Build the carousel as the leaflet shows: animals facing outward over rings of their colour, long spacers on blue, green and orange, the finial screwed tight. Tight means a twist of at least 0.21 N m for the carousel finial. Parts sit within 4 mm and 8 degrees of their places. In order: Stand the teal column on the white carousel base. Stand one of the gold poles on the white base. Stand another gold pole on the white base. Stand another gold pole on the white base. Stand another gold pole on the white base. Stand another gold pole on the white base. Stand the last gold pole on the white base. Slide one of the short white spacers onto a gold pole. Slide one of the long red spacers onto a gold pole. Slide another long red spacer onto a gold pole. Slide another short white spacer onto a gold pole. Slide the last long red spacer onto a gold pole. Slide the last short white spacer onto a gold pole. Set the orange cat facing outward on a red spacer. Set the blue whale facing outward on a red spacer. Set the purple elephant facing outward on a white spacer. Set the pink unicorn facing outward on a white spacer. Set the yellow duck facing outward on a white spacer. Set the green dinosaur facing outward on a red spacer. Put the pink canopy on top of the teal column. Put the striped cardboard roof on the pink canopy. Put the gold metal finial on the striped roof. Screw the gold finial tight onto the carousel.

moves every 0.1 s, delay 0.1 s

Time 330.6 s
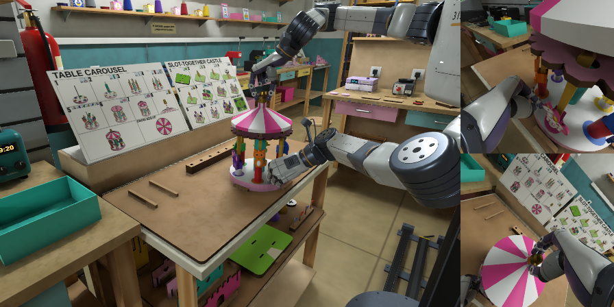C523 R527545469500600500408500540023t516525624i524562625m506563625r490543555l478542550e591485532 L536607448479581554594501535000t509448621i519456623m506454563r490457556l478458551e583551351

R500500501499445500500m500508500r500498506l501498505e535500522
R499500500499449500500t499499500r500499505l501497505
R499500499499453500500t500502500m500501500r500499507l501498506
R498500499499456501500l500500503
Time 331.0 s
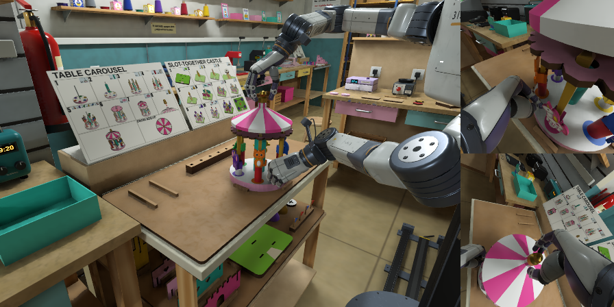C523 R528545470501600501404501472038t515519624i524571625m506572625r490541560l478540554e603485540 L536607448479581554593501535000t509448621i519456623m506454563r490457556l478458551e583551351

R498499500499457501500r500499505l500500503
R498499500499456501500r500500502e493500496
R499500500499456500500l500500502
R499500499499456501500r500500501
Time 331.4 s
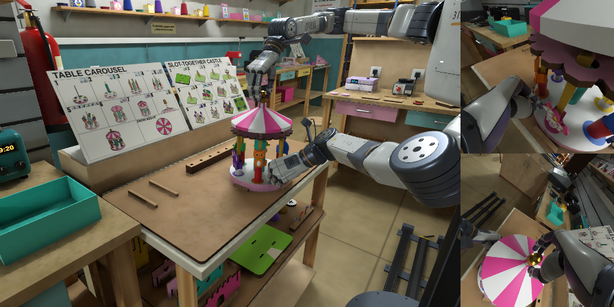C523 R527545469500600500435500424036t515522624i524572625m506572625r490540565l478539558e604487541 L536607448479581554593501535000t509448621i519456623m506454563r490457556l478458551e583551351

R499501500500452500500e475506485
R499501500500445500500
R499501500500440500500l501500500
R499501499500437500500e458503465
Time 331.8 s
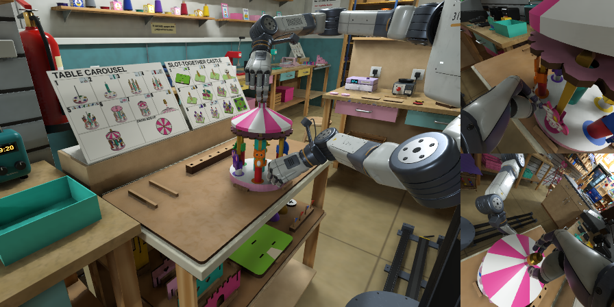C523 R528545469500600500482500402035t515522624i524572625m506572625r490540566l478539559e595488535 L536607448479581554593501535000t509448621i519456623m506454563r490457556l478458551e583551351

R500501499501437500500
R500500500501438500500
R500501500501438500500e465498458
R499501501501438500500
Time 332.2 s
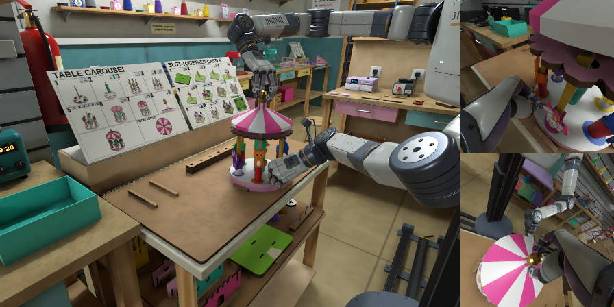C523 R528545469499600499568500426035t515522624i524572625m506572625r490540566l479539559e579490522 L536607448479581554593501535000t509448621i519456623m506454563r490457556l478458551e583551351

R499501501502444500500e478488466
R499501501502452500500e484486473
R499500501502467500500
hold
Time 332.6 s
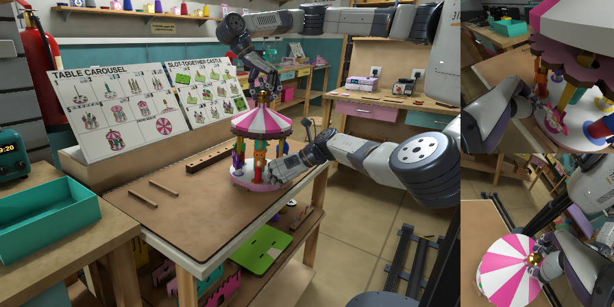C523 R528545469500600499600500491035t515522624i524572625m506572625r490540566l479539559e570487509 L536607448479581554594501535000t509448621i519456623m506454563r490457556l478458551e583551351

R499501501
hold
hold
R499501500500500500500
hold
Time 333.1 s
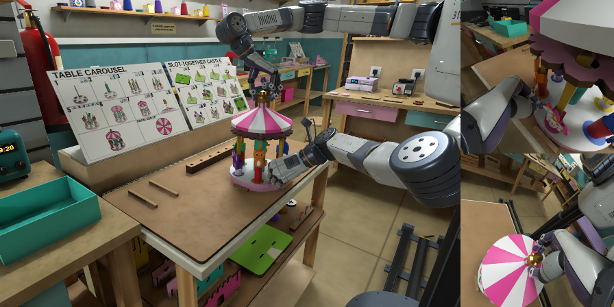C523 R528545469500600500600500505035t515522624i524572625m506572625r490540566l479539559e569486507 L536607448479581554593501535000t509448621i519456623m506454563r490457556l478458551e583551351

hold
R499500501t500501500m500499500
Rt500504500i500496500m500495500
hold
Rt500504500m500495500
Rt500504500i500496500m500495500
Rm500495500
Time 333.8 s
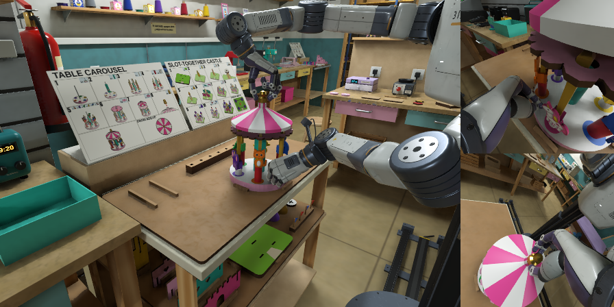C523 R528545469500600500600500505027t515525624i524568625m506567625r490540566l479539559e569486507 L536607448479581554593501535000t509448621i519456623m506454563r490457556l478458551e583551351

Rt500501500i500496500m500495500
Rt500498500i500496500m500501500
Ri500496500m500501500
R499501500500508500500t500501500i500501500m500499499
R499501500500522500500t501513498i499496499m500493498r500500498l500500499
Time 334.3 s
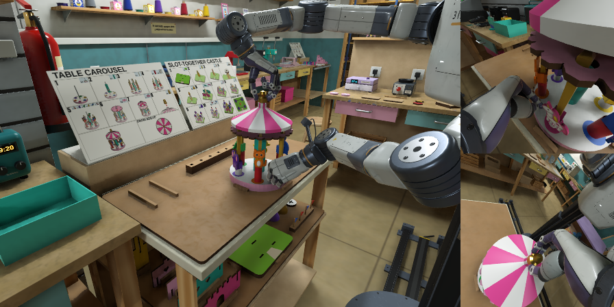C523 R528545469500600500600500505024t515525624i524563625m506565625r490540566l479539559e569486507 L536607448479581554593501535000t509448621i519456623m506454563r490457556l478458551e583551351

R499501500500538500500t501519495i499493498m500490497r500500497l500500497e511503518
R499501500500551500500t501514496i499494498m500493497
R499501500499559500500t502516495i499492497m499492497r500500497e524501535
R499501500499562500500t503519494i498491497m499491496r500500497l501501498
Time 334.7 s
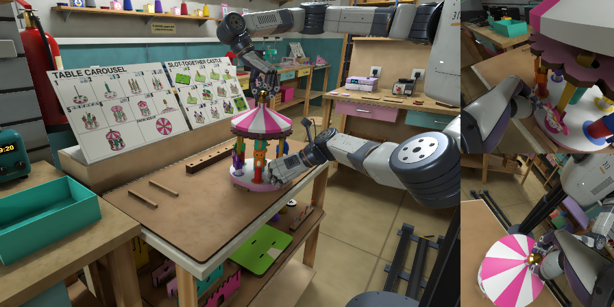C523 R528545469499600501593501463020t514528624i524563625m507562625r490540564l479540557e573487513 L536607448479581554594501535000t509448621i519456623m506454563r490457556l478458551e583551351

R499500500499562500500t504522493i498490497m499490496l501501498
R499500500499563500500t504525491i498488496m500489495r500500497l501501498e542498542
R499500500499562500500t504527490i498486496m500487495r500500497l500500498
R499500500499562500500t504529489i498486495m500487494l500500498
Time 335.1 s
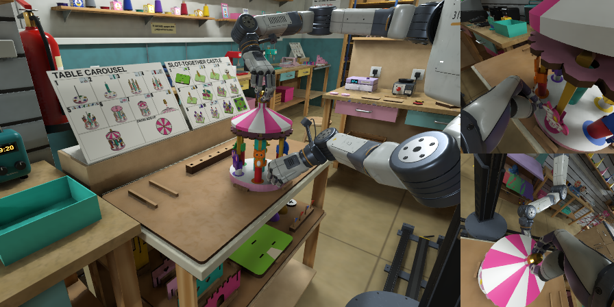C523 R528545469500600501546501411019t514529624i524563625m506562625r490540561l479540555e586487528 L536607448479581554594501535000t509448621i519456623m506454563r490457556l478458551e583551351

R499500500499558500500r500501497l500500498e538490526
R499500500499552501500t505528489l500501498
R499501500499545501500e522484511
R499501500500542501500
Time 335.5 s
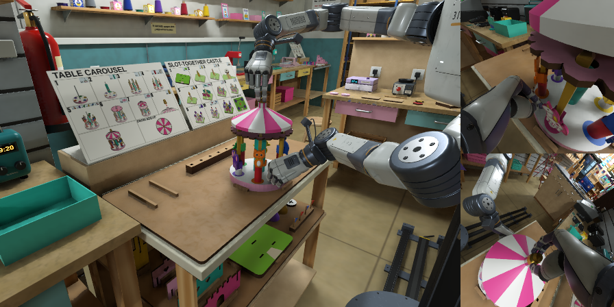C523 R528545469501600501469501405018t513529624i524563625m507562625r491541558l479541552e600484538 L536607448479581554593501535000t509448621i519456623m506454563r490457556l478458551e583551351

R499501500500540500500t506528489r499501499l500501499
R499501500500539500500e505498502
R499501500499534500500e501506501
R499501500499526500500r500502499e499511501
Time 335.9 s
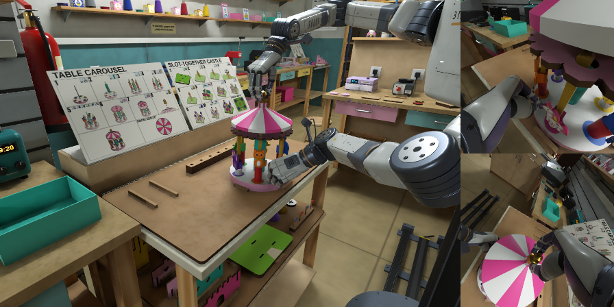C523 R527545469500600500420500440018t514529624i524563625m507562625r490542556l478542551e604479540 L536607448479581554594501535000t509448621i519457623m506454563r490457556l478458551e583551351

R499501500500519500500
R499501499500516499500e495506498
R499501499500516499500e494507498
R498501499500516499500
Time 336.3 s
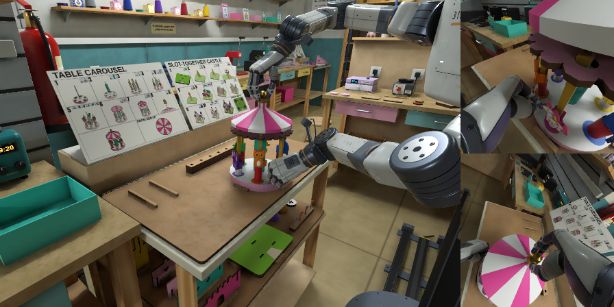C523 R527545470499600500406499467018t514529624i524563625m507562625r490543556l478542551e604482540 L536607448479581554593501536000t509448621i519457623m506454563r490457556l478458551e583551351

R498500500500516500500e493508497
R499500500500515500500
R499501500500516500500e493509497
R499501500500518499500
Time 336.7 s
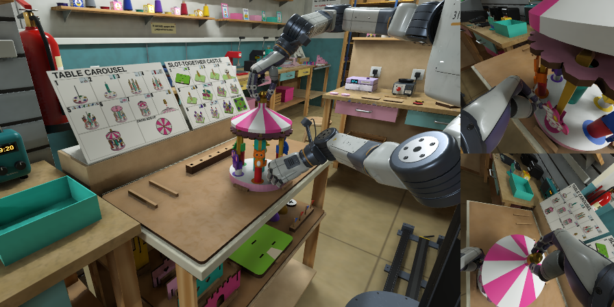C523 R527545470499600499401499487018t514529624i524563625m507562625r490543556l478542551e602485539 L536607448479581554593501535000t509448621i519457623m506454563r490457556l478458551e583551351

R499501500500520499500
R499501500500521499500t507528489i497486495
R499501500501521500500
R499501500501521500500
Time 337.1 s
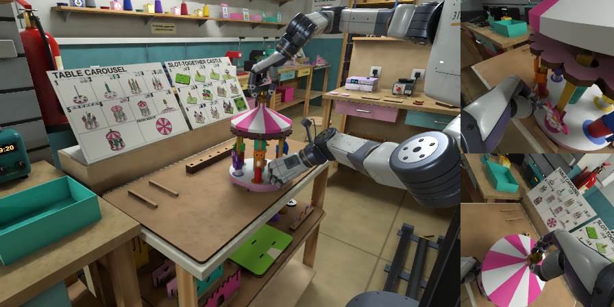C523 R527545470499600499401500512018t515529624i524563625m507562625r490543556l478542551e597486537 L536607448479581554593501536000t509448621i519457623m506454563r490457556l478458551e583551351

R499501499500524499500
R499501500500530499500e476496481
R499501500500527499500
R499501500500516499500
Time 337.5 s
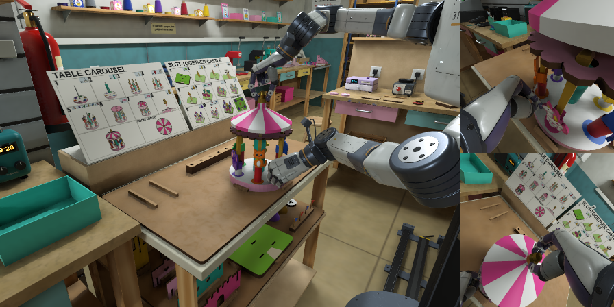C523 R527545470499600500410499544019t517529624i524563625m507561625r490543556l478542551e590486532 L536607448479581554593501536000t509448621i519457623m506454563r490457556l478458551e583551351

hold
R499501500t503528489
hold
hold
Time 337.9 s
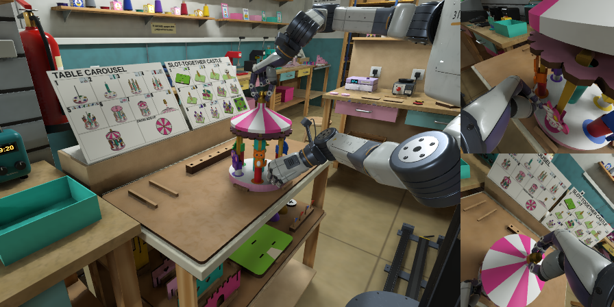C523 R527545470499600500417500556019t517529624i523563625m507561625r490543556l478542551e587485529 L536607448479581554593501536000t509448621i519457623m506454563r490457556l478458551e583551351

hold
R499501500500499500500t501515496i499492498m499493498
R499501500500496500500t501500500i500499500m500499500
R499501500500485500500t500498500i500502500m500502500
R499501500500471500500t500496500i500504500m501505500
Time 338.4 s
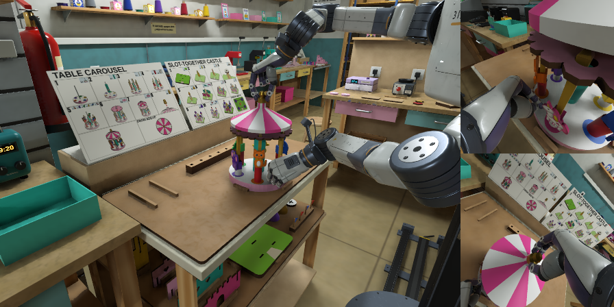C523 R527545470499600500416500554020t516528624i524564625m506561625r490543556l478542551e587485529 L536607448479581554593501536000t509448621i519457623m506454563r490457556l478458551e583551351

R499501500500457500500t499494500i500508500m500510500r500499502l500499501e532502524
R499501500500448500500t499494500i500508500m500510500r500496504l501497503
R499500500500446500500t499496500i500504500r500499505l500499504e534499521
R499500500500450500500t499499500m500502500r500499503l501497504
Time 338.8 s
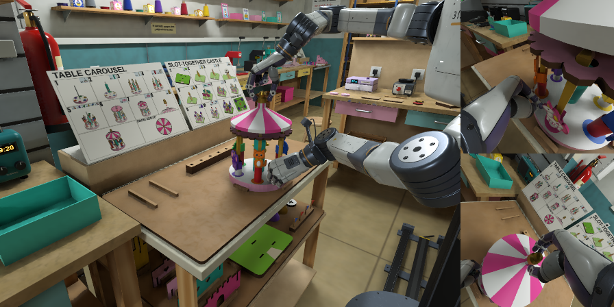C523 R527545469500600500401500517031t516524624i524570625m507568625r490543557l478542551e598486537 L536607448479581554593501535000t509448621i519457623m506454563r490457556l478458551e583551351

R499500500499454500500r500500506l500499506
R498500500499456500500i500499500e510501506
R498500501499458501500r500500504
R499500501499458501500r500500502
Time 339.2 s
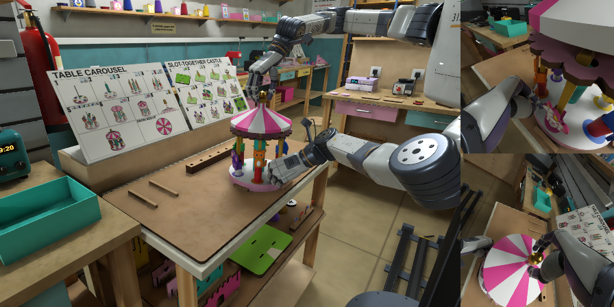C523 R528545469500600501416501447036t515521624i524572625m507572625r490540564l478539558e605487541 L536607448479581554593501535000t509448621i519457623m506454563r490457556l478458551e583551351

R499501500499457500500e488503494
R499501500500455500500
R499500499500450500500
R500502499500445500500e466508478
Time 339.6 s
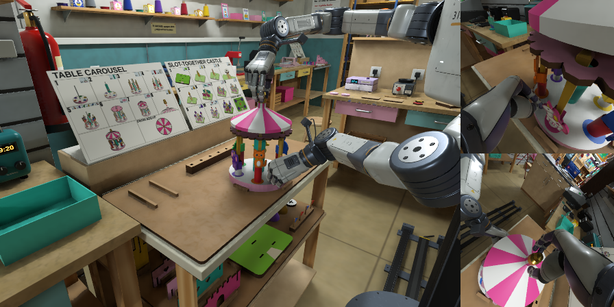C523 R528545469500600500451500413036t515521624i524572625m507572625r490540566l478539559e601487539 L536607448479581554593501536000t509448621i519457623m506454563r490457556l478458551e583551351

R499501500500441500500
R499501500500439500500e459501466
R500500500501440500500
R500500500501440500500
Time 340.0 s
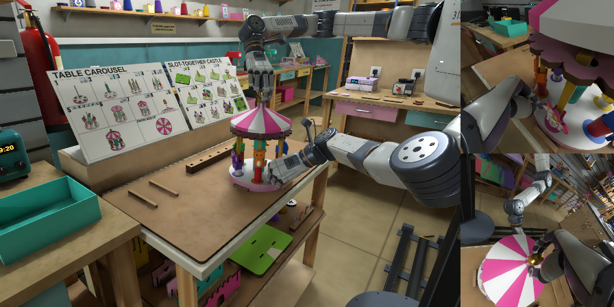C523 R528545469499600499531500405036t515521624i524572625m507572625r490540566l478539559e587490530 L536607448479581554593501536000t509448621i519457623m506454563r490457556l478458551e583551351

R500501501501446500500e467501463
R499501501501456499500
R499501501502472500500
hold
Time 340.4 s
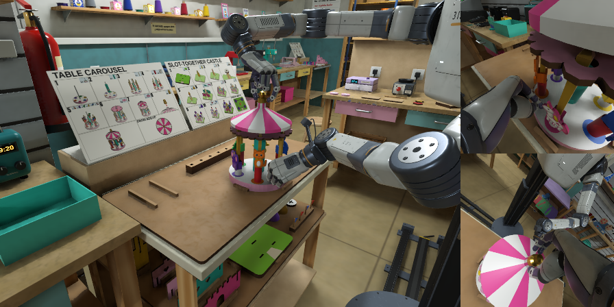C523 R528545469500600498585500448036t515521624i524572625m507572625r490540566l478539559e575490517 L536607448479581554593501535000t509448621i519457623m506454563r490457556l478458551e583551351

R499501502501497500500
hold
R499500501
hold
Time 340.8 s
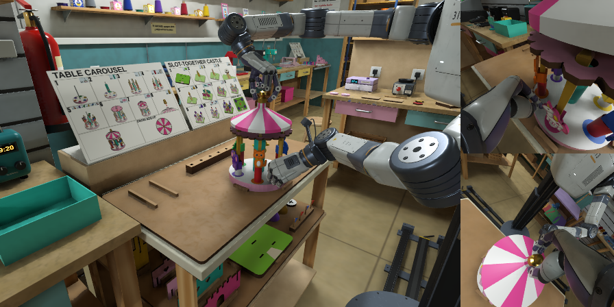C523 R528545469500600499591500458036t515521624i524572625m507572625r490540566l478539559e573490514 L536607448479581554593501536000t509448621i519457623m506454563r490457556l478458551e583551351

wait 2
R499501500t500505500i500495500m500496500
hold
Ri500495500m500496500
Rt500499500i500495500m500496500
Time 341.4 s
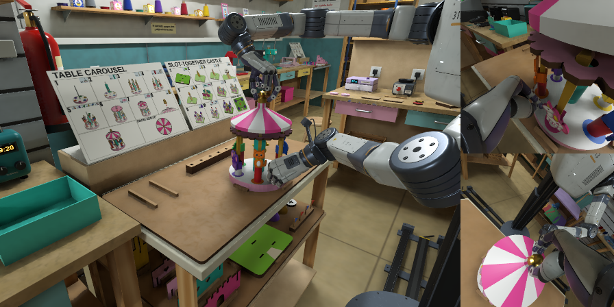C523 R528545469500600500591500458030t515524624i524568625m507570625r490540566l478539559e573490514 L536607448479581554593501535000t509448621i519457623m506454563r490457556l478458551e583551351

Ri500495500m500496500
R499501500i500495500m500496500
Ri500495500m500496500
Ri500495500m500496500
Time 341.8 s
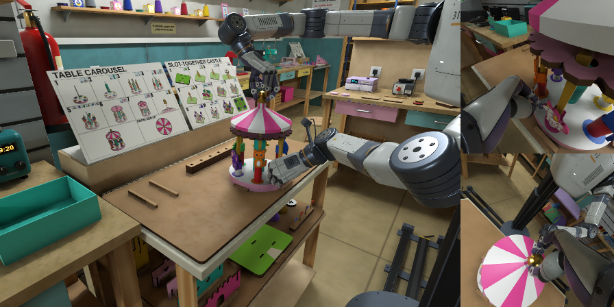C523 R528545469500600500591500458025t515524624i524563625m507565625r490540566l478539559e573490514 L536607448479581554593501535000t509448621i519457623m506454563r490457556l478458551e583551351

Ri500499500m500496500
R498501500500501500500t500503500i500498499m500499500
R497501499500507500500t501513498i499493498m499495498r500500499l501500499
R497501499500519500500t501519495i498490496m499493496r500500497l501500497e509498511
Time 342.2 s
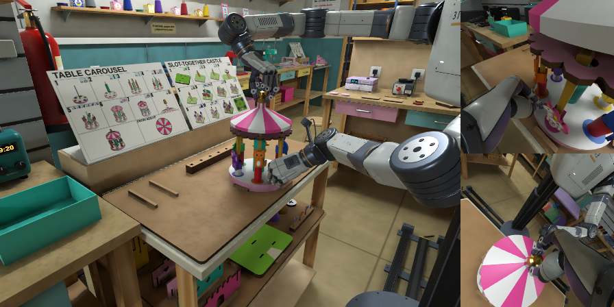C523 R528545469500600500590500457023t515524624i524561626m507563625r490540566l478539559e573490514 L536607448479581554593501535000t509448621i519457623m506454563r490457556l478458551e583551351

R498501500500534500500t501520494i498489496m499491496
R498500500500547500500t501520494i497487495r500500497
R498500500499553500500t502519494r500500497l501501497e532501536
R498500500499549500500
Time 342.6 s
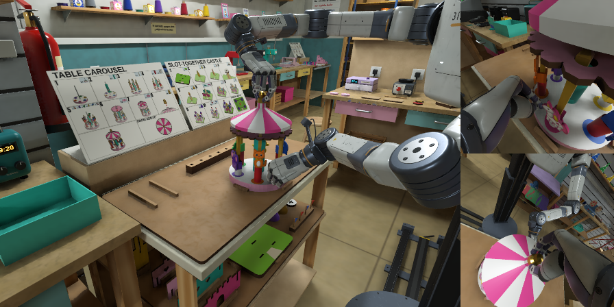C523 R528545469500600501560501420019t515527624i525560625m506561625r490540562l479539556e579490521 L536607448479581554593501535000t509448621i519457623m506454563r490457556l478458551e583551351

R498500500499541500500t503520493m500491496r500500497
R498500499499534500500t503523492i497485494m500489495r500500497l500500498e525496521
R498500500499530500500t503519494i497488495m500491496l500500498
R499500500500528500500i497488496r500501497
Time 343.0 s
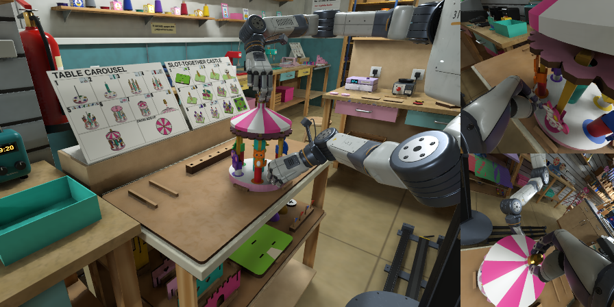C523 R527545469500600500511500401019t514527624i525560625m506561625r491540559l479540553e590490532 L536607448479581554593501535000t509448621i519457623m506454563r490457556l478458551e583551351

R499500500500528500500t504522493i497487495m500490496l500501499
R498500500500528500500t505525491i497485494m500489495l500501499
R498500500499527500500t506528490i497484494m500487494r499501499
R498500500500527500500l500501499e514493508
